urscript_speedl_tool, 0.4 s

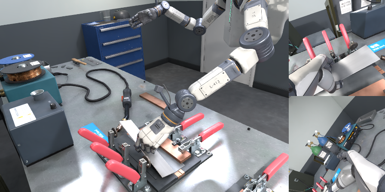R -33 148 1198, -17 11 -98, -96 20 19, 96, tips 15 -12 123, 21 106 124, 4 106 125, -13 107 122, -28 104 102. L -38 492 568, -23 94 26, 80 3 60, 20, tips 15 -21 124, 16 -68 124, 7 -44 62, -10 -43 56, -22 -42 51. Camera 547, -4 46 89, 100 8 0

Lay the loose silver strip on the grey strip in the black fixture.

speedl(in_tool([0.000, 0.000, 0.000, 0.00, 0.00, 0.00]), a=5) # right
rq_move(0) # right
set_thumb([0.000, 0.000, 0.000]) # right
set_index([0.000, 0.000, 0.000]) # right
set_middle([0.000, 0.000, 0.000]) # right
set_ring([0.000, 0.000, 0.000]) # right
set_little([0.000, 0.000, 0.000]) # right
speedl(in_tool([-0.001, 0.002, 0.008, 0.01, -0.15, -0.03]), a=5) # left
rq_move(241) # left
set_thumb([0.002, -0.001, 0.001]) # left
set_index([0.000, 0.000, 0.000]) # left
set_middle([0.000, 0.000, 0.000]) # left
set_ring([0.000, 0.000, 0.000]) # left
set_little([0.000, 0.000, 0.000]) # left
